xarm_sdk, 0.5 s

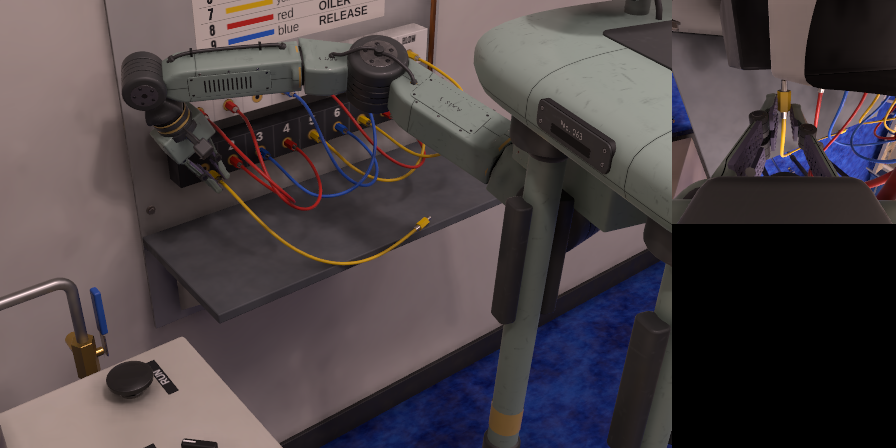R 680 403 935, 21 -44 -87, 22 -85 48, 14. Base. Camera -605 657 1637, 80 -30 -53, -35 -94 -1
arm.set_servo_cartesian([680.0, 403.1, 935.5, 151.0, -4.9, 17.3])
arm.set_gripper_position(101)
base.move(0.0, 0.0, 0.0)

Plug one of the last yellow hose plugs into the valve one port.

arm.set_servo_cartesian([692.6, 407.9, 934.5, 151.5, -5.4, 18.7])
arm.set_gripper_position(3)
base.move(0.2, 0.1, 0.0)
